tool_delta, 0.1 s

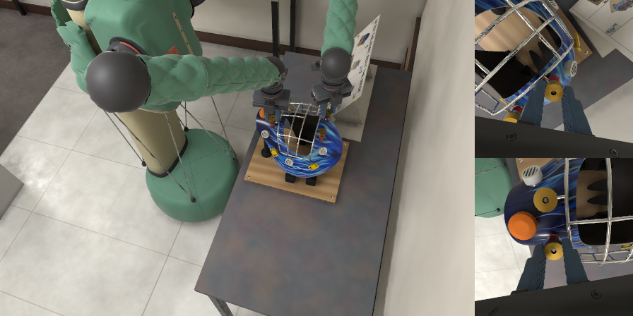R 13 1034 792, 0 100 0, 97 0 -24, 22. L 192 1032 804, -1 100 0, 96 1 29, 22. Base. Camera 2044, -8 85 53, 100 10 0

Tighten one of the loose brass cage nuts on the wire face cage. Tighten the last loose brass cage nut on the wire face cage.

R499500500500499500478 L500501500500500500478 B500500500
